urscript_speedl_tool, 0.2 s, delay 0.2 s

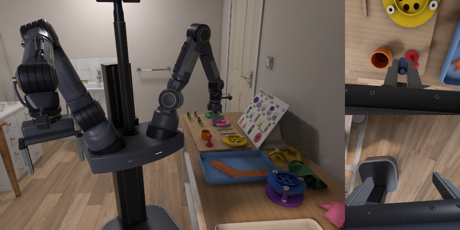R -313 311 517, 0 100 0, -87 0 -50, 110. L 237 498 1246, 0 100 0, 10 0 -100, 14. Base. Camera 1410, -1 34 94, 100 3 0

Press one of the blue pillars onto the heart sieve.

speedl(in_tool([0.002, 0.001, 0.001, 0.00, 0.00, 0.00]), a=5) # right
rq_move(0) # right
speedl(in_tool([0.056, 0.234, -0.012, 0.00, 0.00, 0.00]), a=5) # left
rq_move(255) # left
set_base([0.000, 0.000, 0.00])
